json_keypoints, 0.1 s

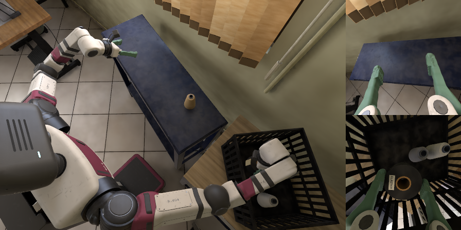R 560 -457 1117, 9 -20 -98, -91 -42 0, 79. L 535 355 1189, 76 1 -64, 1 -100 0, 100. Camera 240 -269 1915, 26 27 -93, 70 -71 -1
{"right": {"points": [549.4, -433.7, 1234.2, 604.8, -436.7, 1117.0, 515.1, -478.0, 1117.2]}, "left": {"points": [443.7, 354.0, 1266.3, 536.3, 295.3, 1189.1, 534.5, 415.2, 1188.9]}}

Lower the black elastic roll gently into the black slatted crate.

{"right": {"points": [549.5, -433.7, 1218.6, 601.0, -438.5, 1101.3, 519.3, -476.2, 1101.5]}}
